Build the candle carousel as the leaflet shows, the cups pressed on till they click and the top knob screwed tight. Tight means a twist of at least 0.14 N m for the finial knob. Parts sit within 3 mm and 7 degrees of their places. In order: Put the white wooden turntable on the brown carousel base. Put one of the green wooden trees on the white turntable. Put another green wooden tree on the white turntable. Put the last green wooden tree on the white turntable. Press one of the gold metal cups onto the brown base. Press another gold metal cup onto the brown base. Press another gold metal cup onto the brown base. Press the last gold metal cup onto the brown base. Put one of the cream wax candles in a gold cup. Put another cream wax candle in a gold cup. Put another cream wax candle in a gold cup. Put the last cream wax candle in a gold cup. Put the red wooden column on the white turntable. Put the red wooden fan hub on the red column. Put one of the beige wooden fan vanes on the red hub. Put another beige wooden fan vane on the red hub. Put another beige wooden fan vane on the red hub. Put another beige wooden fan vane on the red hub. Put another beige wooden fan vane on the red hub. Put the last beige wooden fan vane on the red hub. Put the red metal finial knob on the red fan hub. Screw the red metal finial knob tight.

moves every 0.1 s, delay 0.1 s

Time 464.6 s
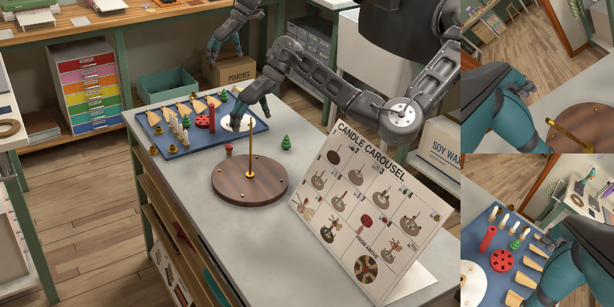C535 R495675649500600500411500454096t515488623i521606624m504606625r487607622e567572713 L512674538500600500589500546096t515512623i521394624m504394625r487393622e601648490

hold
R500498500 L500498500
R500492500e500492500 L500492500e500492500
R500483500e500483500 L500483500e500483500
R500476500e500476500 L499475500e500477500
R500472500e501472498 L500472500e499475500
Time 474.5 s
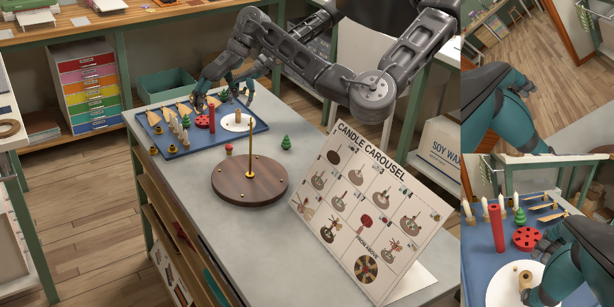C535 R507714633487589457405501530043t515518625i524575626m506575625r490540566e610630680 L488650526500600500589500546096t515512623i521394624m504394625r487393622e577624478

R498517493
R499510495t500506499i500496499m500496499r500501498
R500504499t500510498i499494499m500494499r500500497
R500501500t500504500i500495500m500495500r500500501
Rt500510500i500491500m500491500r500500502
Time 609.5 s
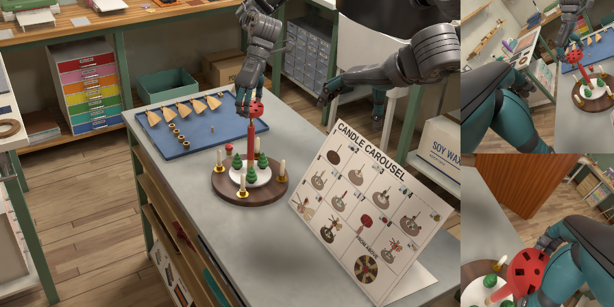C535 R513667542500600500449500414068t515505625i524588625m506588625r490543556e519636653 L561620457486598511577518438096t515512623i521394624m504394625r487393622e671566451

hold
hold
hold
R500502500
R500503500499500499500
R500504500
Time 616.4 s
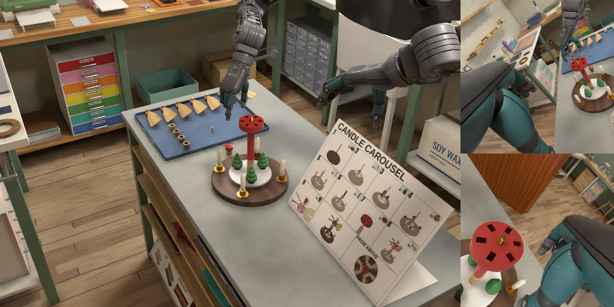C535 R500677557499600500445500416046t515506624i515590625m506544574r490540566e521630666 L561620457486598511577518439096t515512623i521394624m504394625r487393622e671566451

R457519545500507500500t500513500i500488500
R457519545500508501500t500510500i500488500
R457520545501509501500t500508500i500488500
R458520543501509500500t500508500i500488500
R459520543501508500500t500499500i500498500
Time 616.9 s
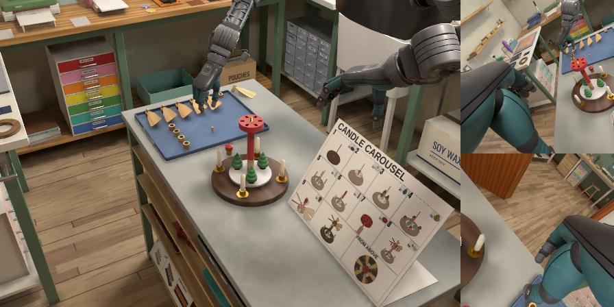C535 R478687580498600501434500425019t515524624i515571626m506544574r490540566e523619681 L561620457486598511577518439096t515512623i521394624m504394625r487393622e671566451

R459521544500508501500t501505499i501493499m500500499r500500499e501486510
R459521543500509501500t500503500i500496500m500500501r500500501e500489507
R457520543500509501500r500500501
R458519543501508500500t500502500m500500501r500500501
R458519544501508500500t500504499i501494499m500500499r500500499
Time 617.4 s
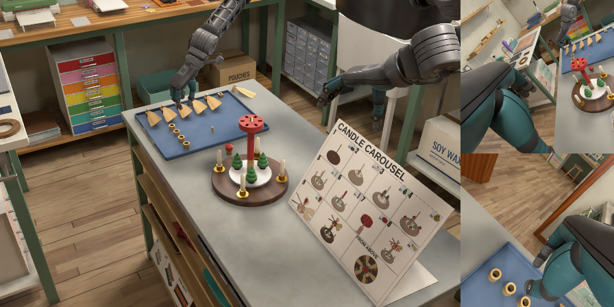C535 R456697602498600501424500436011t515529624i515564626m506544574r490540567e524614686 L561620457486598511577518439096t515512623i521394624m504394625r487393622e671566451

R457519545501509501500t500501500i500499500m500500499
R456519545501509501500i500501500m499500500
R457519544501508501500m500500501
R457518543500508501500r500500501
R460519541500507500500
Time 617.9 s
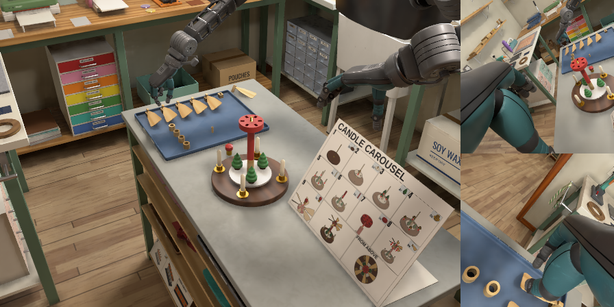C535 R434707626498600503415500447009t515530624i515563625m506544574r490540565e521615682 L560620457486598511577518438096t515512623i521394624m504394625r487393622e671566451

R464520538501505500500
R470520532
R476520526501501501500
R485516517500501501500
R492512508
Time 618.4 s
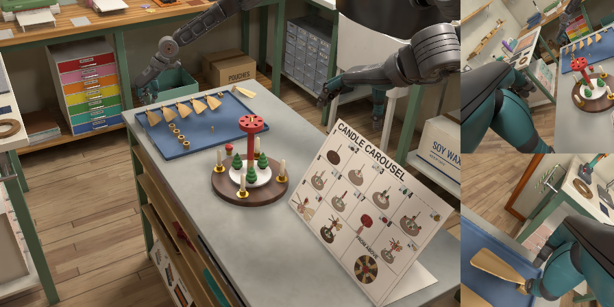C535 R419717642499600503412500453009t515530624i515564625m506544575r490540566e516622670 L561620457486598511577518438096t515512623i521394624m504394625r487393622e671566451

R497507504
hold
hold
hold
R499508501
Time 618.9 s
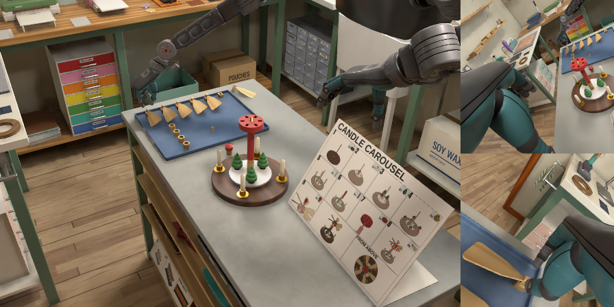C535 R418719644498600503412500453009t515530624i515564625m506544575r490540566e515625665 L561620457486598511577518438096t515512623i521394624m504394625r487393622e671566451

R498516502
R499517500
R500513500t500505500i500495500
R500508502501500500500
Ri501495500
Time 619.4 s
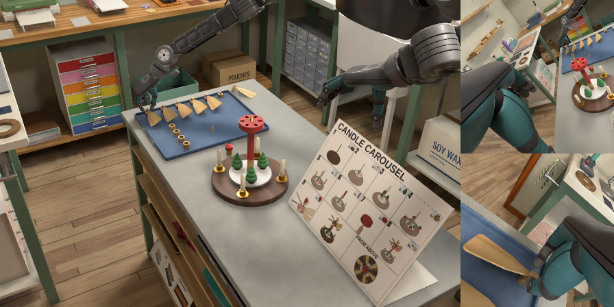C535 R417726644498600503411500453006t515532624i515562626m506544575r490540566e513628656 L560620457486598511577518438096t515512623i521394624m504394625r487393622e671566451

R500501500t500504500i501494500
Rt500504500i501495500
Rt500504500i501494500
Rt500501499i500497499
Rt501505498i501493497m500500498r500500498
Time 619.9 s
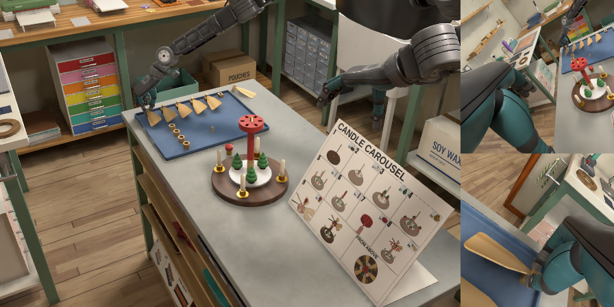C535 R417726644498600504412500453000t515536625i516556626m506544575r490540566e513628655 L560620457486598511577518438096t515512623i521394624m504394625r487393622e671566451

Rm500500497r500500497
Rt500507498m500500497
R501500500m500500497r500500497
Rm500500497r500500497
Rm500500497
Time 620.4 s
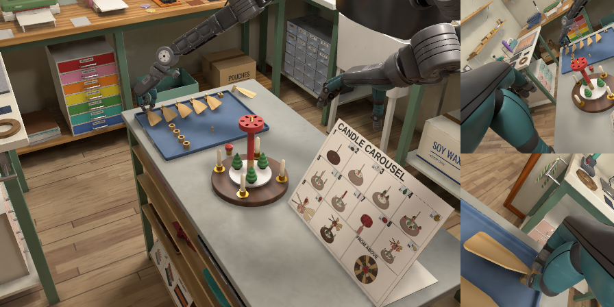C535 R417726644498600504411500453000t515536624i516555625m506544571r490540563e513629655 L560620457486598511577518438096t515512623i521394624m504394625r487393622e671566451

Ri501493498m500500497r500501497
hold
R500497500
R500492500
R501487500
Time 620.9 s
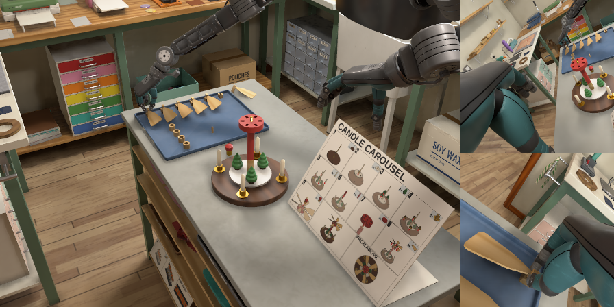C535 R417726644498600504412500453000t515536624i516555626m506544568r490541559e513628656 L561620457486598511577518438096t515512623i521394624m504394625r487393622e671566451

R501485500
R504483496
R509477489e504480533
R520474479e509477539
R531473470499500499500e513480537
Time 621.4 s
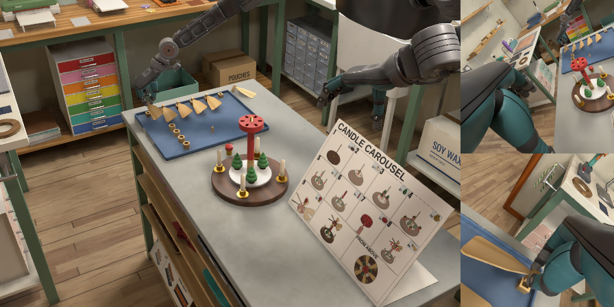C535 R420716641498600504412500453000t515536624i516555626m506544567r490541559e516623669 L561620457486598511577518439096t515512623i521394624m504394625r487393622e671566451

R538474461
R538474458
R539476457
R540478456499500499500
R540478456
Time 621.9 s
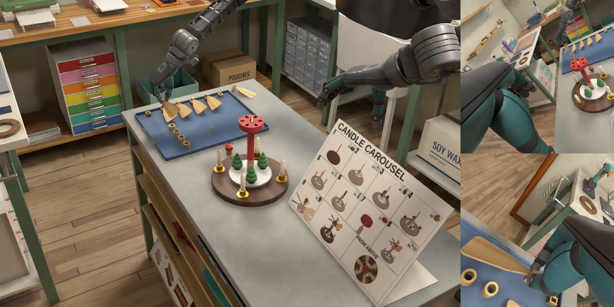C535 R439703621498600504412500453000t515536624i516555626m506544567r490541559e522615683 L561620457486598511577518439096t515512623i521394624m504394625r487393622e671566451

R539476457500499498500t502506499m500500499
R539476456
R539475456
R540475456
R539475457500500499500
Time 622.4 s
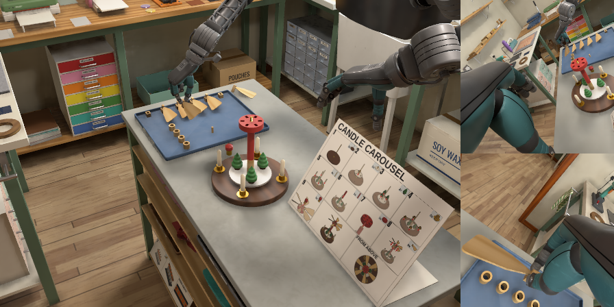C535 R459691599500600504412502453000t515536625i516555626m506544567r490541559e525616685 L561620457486598511577518438096t515512623i521394624m504394625r487393622e671566451

R539475456499500498500e495513486
R540476455
R541477455500499499500
R542478456
R541478457500499499500
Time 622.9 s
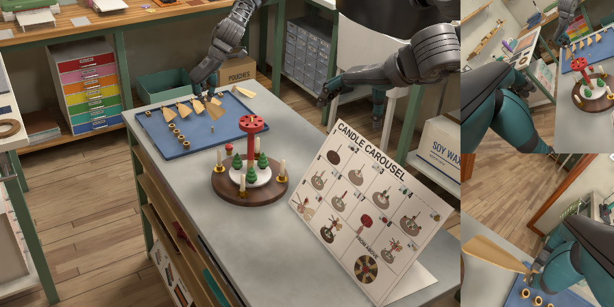C535 R480678576501600503412503452000t516536625i516555626m506544567r490541559e523624677 L561620457486598511577518438096t515512623i521394624m504394625r487393622e671566451

R541477457
R540477456e494522456
R540476455500500499500e493520451
R540477457e491514449
R539481459500499499500e494511449
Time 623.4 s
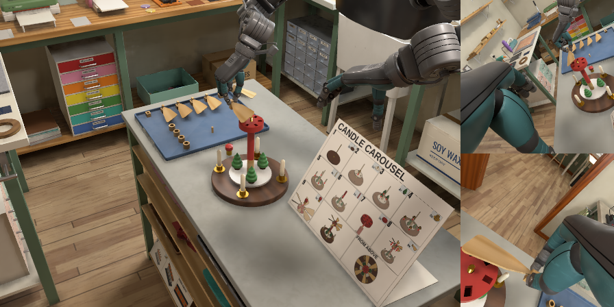C535 R501666553503600503412504452000t516536625i516555626m506544567r490541559e520636657 L560620457486598511577518438096t515512623i521394624m504394625r487393622e671566451

R535488463e499510453
R530498469500500499500e504511461
R524506478e507509474
R513511488
R505511495
